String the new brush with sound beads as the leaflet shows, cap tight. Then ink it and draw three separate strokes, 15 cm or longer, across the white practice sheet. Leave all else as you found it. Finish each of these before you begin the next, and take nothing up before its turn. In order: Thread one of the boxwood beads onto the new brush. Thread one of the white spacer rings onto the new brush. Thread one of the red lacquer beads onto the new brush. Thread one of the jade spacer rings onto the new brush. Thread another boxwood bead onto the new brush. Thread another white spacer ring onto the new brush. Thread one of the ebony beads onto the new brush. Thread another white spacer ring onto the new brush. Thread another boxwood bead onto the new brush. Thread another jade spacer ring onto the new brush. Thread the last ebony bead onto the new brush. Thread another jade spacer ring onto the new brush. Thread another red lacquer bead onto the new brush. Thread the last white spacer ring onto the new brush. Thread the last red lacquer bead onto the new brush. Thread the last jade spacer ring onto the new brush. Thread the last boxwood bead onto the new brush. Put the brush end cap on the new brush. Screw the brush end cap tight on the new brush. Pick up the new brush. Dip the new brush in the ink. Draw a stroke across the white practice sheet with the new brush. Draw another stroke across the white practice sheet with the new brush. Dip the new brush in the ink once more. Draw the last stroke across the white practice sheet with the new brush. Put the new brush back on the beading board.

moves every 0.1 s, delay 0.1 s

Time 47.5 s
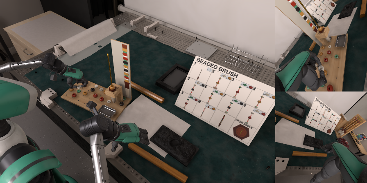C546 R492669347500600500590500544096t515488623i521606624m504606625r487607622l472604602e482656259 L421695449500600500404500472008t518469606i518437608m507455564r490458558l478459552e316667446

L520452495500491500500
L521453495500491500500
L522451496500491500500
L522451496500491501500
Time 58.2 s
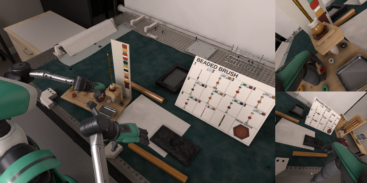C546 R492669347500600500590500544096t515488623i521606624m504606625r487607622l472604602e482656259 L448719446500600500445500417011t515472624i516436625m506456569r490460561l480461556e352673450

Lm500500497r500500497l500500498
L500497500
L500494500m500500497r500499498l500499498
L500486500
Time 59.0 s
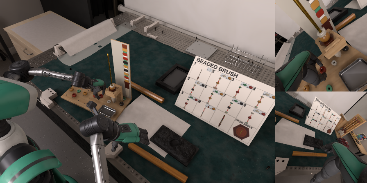C546 R492669347500600500590500544096t515488623i521606624m504606625r487607622l472604602e482656259 L448706446500600500444500417012t515472624i515436625m506455563r490459556l479459551e352668451

L501451498500504500500
L501448498500504500500
L501448498500504500500
L501449498500504501500
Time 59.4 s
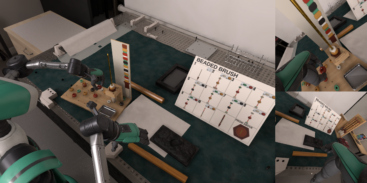C546 R492669347500600500590500544096t515488623i521606624m504606625r487607622l472604602e482657259 L449688446501600500440500420012t515472624i515436625m507455563r490457556l478458551e354659451

L502449499500505501500e508477497
L503449499500505500500e508475496
L502449498500505500500
L501449497500504500500
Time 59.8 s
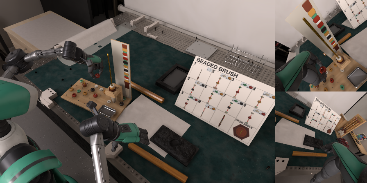C546 R492669347500600500590500544096t515488623i521606624m504606625r487607622l472604602e482657259 L449667445500600500434500425012t515472624i515436625m507455563r490457556l478458551e358650449

L502448499500504500500
L501448499500504500500
L499450497500505500500
L501451495500505500500e510474488
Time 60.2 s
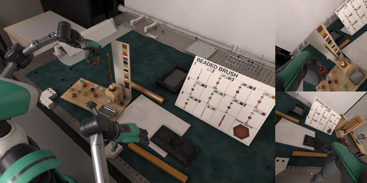C546 R492669347500600500590500544096t515488623i521606624m504606625r487607622l472604602e482657259 L450645444500600500430500429012t515472624i515436625m507455563r490457556l478458551e363640445

L508451495500504500500e515471483
Re500500499 L519462494501503499500
L531484493500503500500
L536496493
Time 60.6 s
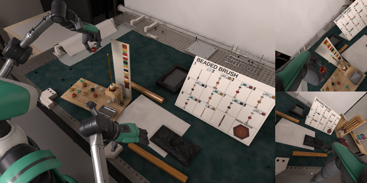C546 R492669347500600500590500544096t515488623i521606624m504606625r487607622l472604602e482656259 L455628442500600500426500433012t515472624i515436625m507455563r490457556l478458551e371630438

L532506494
L522505495501500499500
L513504497
L506501498
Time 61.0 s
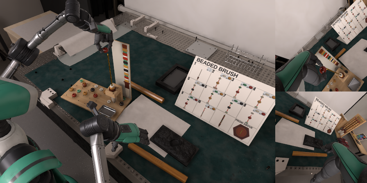C546 R492669347500600500590500544096t515488623i521606624m504606625r487607622l472604602e482657259 L467630439500600500425500434012t515472624i515436625m507455563r490457556l478458551e379629433

hold
hold
hold
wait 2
L498501500
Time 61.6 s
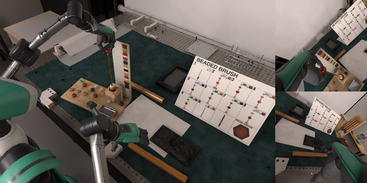C546 R492669347500600500590500544096t515488623i521606624m504606625r487607622l472604602e482656259 L468630439500600500425500434012t515472624i515436625m507455563r490457556l478458551e379629433

L497503501
L498503501
L499503500
L500502500
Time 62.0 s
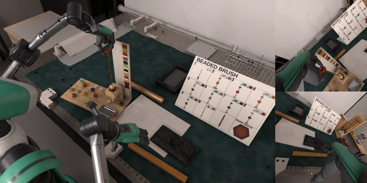C546 R492669347500600500590500544096t515488623i521606624m504606625r487607622l472604602e482656259 L467631439500600500425500434012t515472624i515436625m507455563r490457556l478458551e378630434

L500502500
L499503500
L499504500
L500504500
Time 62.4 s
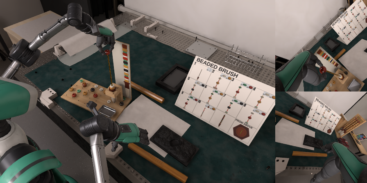C546 R492669347500600500590500544096t515488623i521606624m504606625r487607622l472604602e482656259 L467632439500600500425500434011t515472624i515436625m507455563r490457556l478458551e378631435

L500505501
L500505501
L500504501
L500503500
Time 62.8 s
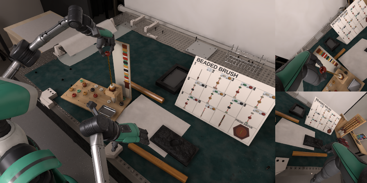C546 R492669347500600500590500544096t515488623i521606624m504606625r487607622l472604602e482656259 L467634440500600500425500434011t515472624i515436625m507455563r490457556l478458551e378632436

L499503500
L500504500
L501504499
hold
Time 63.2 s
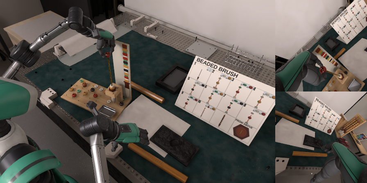C546 R492669347500600500590500544096t515488623i521606624m504606625r487607622l472604602e482656259 L467636440500600500425500434011t515472624i515436625m507455563r490457556l478458551e377633436

L500501500
hold
hold
Lt500489498
Lt500494500i501504500m500500501
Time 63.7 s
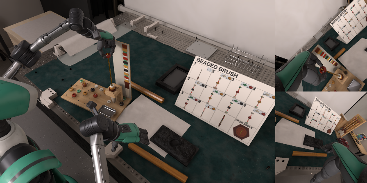C546 R492669347500600500590500544096t515488623i521606624m504606625r487607622l472604602e482656259 L467637440500600500425500434011t515472624i515436625m507455563r490457556l478458551e377633436

Lt500509502i500489502m500500502r500500501l500500501
Lt500526502i499472501m500501504r500500503l500500502
Lt499533500i499469500m500500506r500502507l501501503
Lt500530496i501475497m500500506r500501505l501502507
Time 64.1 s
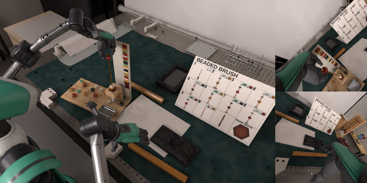C546 R492669347500600500590500544096t515488623i521606624m504606625r487607622l472604602e482656259 L467637440500600500425500434038t515489627i514416628m507456566r490458558l478458552e377633436

Li501485496m500500506l500502504
Lm500501505r500500502
Lr500500502l500500502
Lt502502500i500499500r500500502
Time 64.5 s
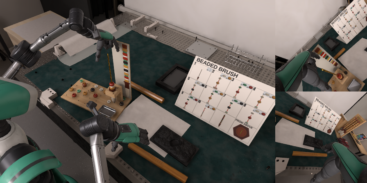C546 R492669347500600500590500544096t515488623i521606624m504606625r487607622l472604602e482656259 L467637440500600500425500434070t515511623i515395623m507457573r490459563l478461557e377633436

Lt500501500r500500502
hold
Ll501501501
Li500499500r500501501
hold
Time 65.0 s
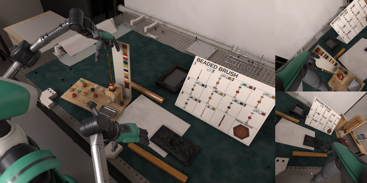C546 R492669347500600500590500544096t515488623i521606624m504606625r487607622l472604602e482656259 L467637440500600500425500434071t515512623i515394623m507457574r490460566l479461560e377633436

hold
L499499500t500498501i500501501
L496499503t500489501i500506502
L491498508t500485501i500511502
L485498515i500515500
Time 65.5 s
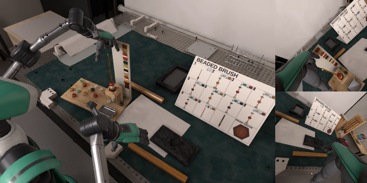C546 R492669347500600500590500544096t515488623i521606624m504606625r487607622l472604602e482656259 L466636441500600500425500434065t515507624i515398625m507457574r490460566l479461560e376634437

L481499519500501500500i500512496
L477509519500505500500i500510489
L476522516500508500500t500500497i501511483
L478535507499511500500t500496493i501510487e468526520
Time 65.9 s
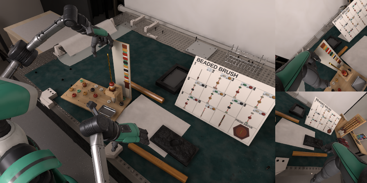C546 R492669347500600500590500544096t515488623i521606624m504606625r487607622l472604602e482656259 L458639448500600501422500437044t515496624i515417618m507457574r490460566l479461560e367639444

L482543498499512500500t500490485i501510493e469528517
L485546494500512501500t500490484i500503499
L485545494500512500500t501490489i501504500
L485546493500513500500t500494497i500501500
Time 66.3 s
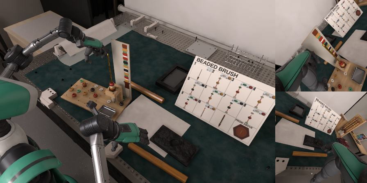C546 R492669347500600500590500544096t515488623i521606624m504606625r487607622l472604602e482656259 L451656448500600501413500451028t516485609i516427608m507457574r490460566l479461560e355651450

L485547492499513500500t499500501i500504499m500500499r500500499l500500499
L486547491499512501500t500499499i500502500m499500500r501500500l500499500
L486547490499512501500t501496498i500501500r500500501e473522501
L487547489500513500500t501498498i500501500r500500501e474519500
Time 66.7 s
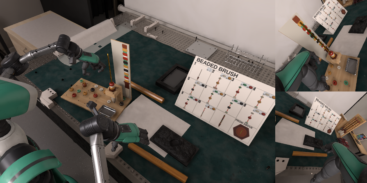C546 R492669347500600500590500544096t515488623i521606624m504606625r487607622l472604602e482656259 L445676444500600500405500467023t516481607i517430607m506457574r490460566l479461559e344662452

L489547489500513500500t501497499i501504499m501500499r500500498l500500498e476519498
L489549491499512500500t500501500i500500501m501500500r500500499l500501500e478521497
L489547492499512500500t500497500i500501500l500501500e478518496
L489548494500511500500t500499500i499497500r500500501l500500501
